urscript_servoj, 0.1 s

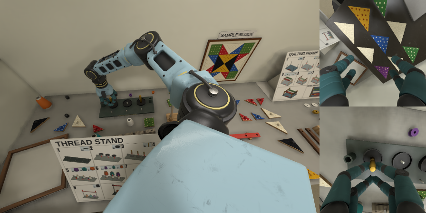R joints 91 45 -121 65 104 -64 157, 554 -362 68, -1 -1 -100, -77 -64 1, 7, tips 19 -12 130, 19 12 130, -19 6 130, -19 -4 130. L joints 121 69 -107 109 -76 98 121, 434 316 313, 0 0 -100, 13 99 0, 80, tips 18 48 131, 19 -48 131, -19 -49 131, -19 48 131. Torso joints 739. Base. Head -64 52. Camera 87 -66 632, 27 -55 -79, -90 -44 0
servoj([1.5938, 0.7818, -2.1069, 1.1327, 1.8171, -1.1217, 2.7376]) # right
rq_move(239) # right
set_thumb([0.019, -0.012, 0.130]) # right
set_index([0.019, 0.012, 0.130]) # right
set_middle([-0.019, 0.006, 0.130]) # right
set_ring([-0.019, -0.004, 0.130]) # right
servoj([2.1177, 1.2071, -1.8696, 1.8946, -1.3235, 1.7100, 2.1203]) # left
rq_move(71) # left
set_thumb([0.018, 0.048, 0.131]) # left
set_index([0.019, -0.048, 0.131]) # left
set_middle([-0.019, -0.049, 0.131]) # left
set_ring([-0.019, 0.048, 0.131]) # left
set_torso([0.739])
set_base([0.000, 0.000, 0.0000])
set_head([-1.1108, 0.9102])

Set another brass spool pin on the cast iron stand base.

servoj([1.5857, 0.7716, -2.0999, 1.1117, 1.8321, -1.1282, 2.8452]) # right
rq_move(255) # right
set_thumb([0.018, 0.004, 0.123]) # right
set_index([0.018, -0.014, 0.115]) # right
set_middle([-0.019, -0.019, 0.114]) # right
set_ring([-0.019, 0.021, 0.113]) # right
rq_move(70) # left
set_middle([-0.019, -0.048, 0.131]) # left
set_base([0.000, 0.000, 0.0002])
